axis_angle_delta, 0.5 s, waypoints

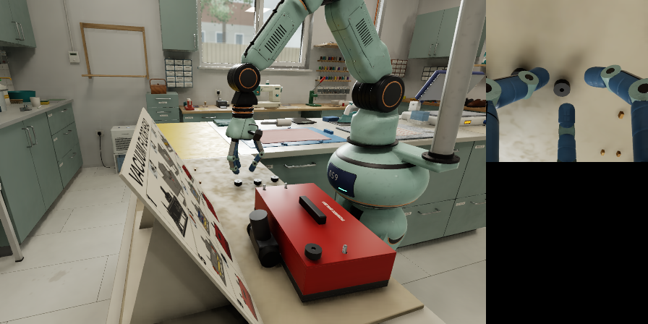R 467 25 88, 0 1 -100, 93 -37 -1, 39, tips 0 -28 146, 24 14 146, -24 14 146. Base. Camera 690 705 353, -30 -90 -33, -95 31 2

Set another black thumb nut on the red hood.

position: -0.1 -4.1 -2.7; rotation: -0.03 -0.02 1.00 19.3; gripper: 4.0; thumb: 0.0 0.0 0.0; index: 0.1 0.0 0.0; middle: 0.0 0.0 0.0
base: 0.0 0.0 0.0
